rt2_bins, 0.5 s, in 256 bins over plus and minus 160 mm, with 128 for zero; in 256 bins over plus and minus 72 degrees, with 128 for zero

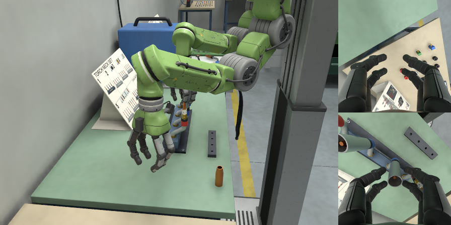R 330 32 173, 3 1 -100, -61 79 -1, 38, tips 19 -26 147, 18 28 147, -18 25 146, -18 -26 146. L 370 486 201, 4 7 -100, -86 50 0, 34, tips 18 25 147, 18 -25 146, -18 -25 146, -18 25 146. Base. Camera 230 1089 652, 13 -88 -45, -99 -13 -3

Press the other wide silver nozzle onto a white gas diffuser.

0 128 130 133 128 128 128 182 128 128 128 128 128 128 128 128 128 128 128 128 128 128 128 128 128 128 186 128 128 128 128 128 128 128 128 128 128 128 128 128 128 128
